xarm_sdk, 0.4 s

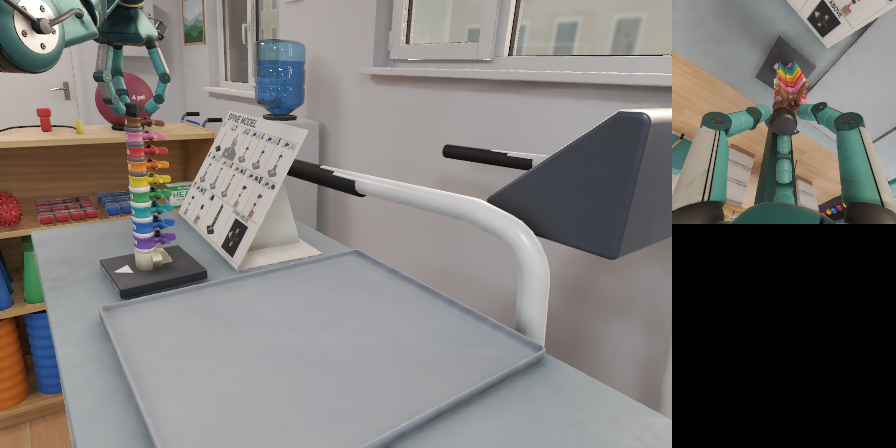R 444 392 1169, 0 0 -100, 14 -99 0, 38, tips 0 -27 153, 24 14 152, -23 14 152. Base. Camera 272 -439 1231, 55 77 -31, 82 -57 4
arm.set_servo_cartesian([444.2, 391.9, 1168.5, 179.8, -0.1, 8.2])
arm.set_gripper_position(217)
arm.move_thumb(0.0, -27.2, 152.7)
arm.move_index(23.6, 13.7, 152.4)
arm.move_middle(-23.5, 13.6, 152.2)
base.move(0.0, 0.0, 0.0)

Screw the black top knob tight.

arm.set_servo_cartesian([444.2, 391.8, 1169.0, 180.2, -0.1, 25.2])
arm.set_gripper_position(216)
arm.move_thumb(0.0, -27.3, 152.7)
arm.move_index(23.4, 12.8, 152.3)
arm.move_middle(-23.6, 13.6, 152.1)
